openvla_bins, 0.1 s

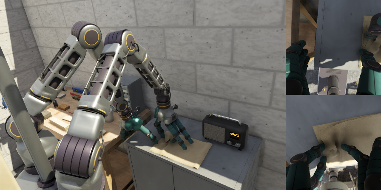R 164 276 1429, 15 89 43, 68 22 -70, 63, tips 0 -47 232, 37 158 212, 0 44 234, -37 164 206. L -19 287 1486, 33 68 65, 83 11 -54, 202, tips 0 119 231, 37 -117 235, 0 -117 235, -37 -117 235. Camera 935, -13 -89 -44

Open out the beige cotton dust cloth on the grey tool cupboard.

129 128 127 128 128 128 65 128 128 128 128 126 129 128 126 127 128 127 129 128 128 128 128 128 128 255 128 128 128 128 128 128 128 128 128 128 128 128
